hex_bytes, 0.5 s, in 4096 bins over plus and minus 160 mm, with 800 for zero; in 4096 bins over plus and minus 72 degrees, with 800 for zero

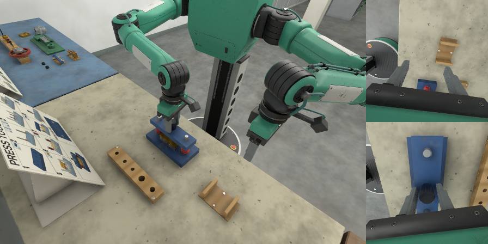R -10 516 511, 0 100 1, -55 1 -83, 39. L 223 419 341, 0 100 0, -69 0 -72, 72. Camera 631, 4 70 72, 100 -6 0

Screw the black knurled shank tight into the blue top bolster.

8008048027FC80A803B8A80080080080080080058A
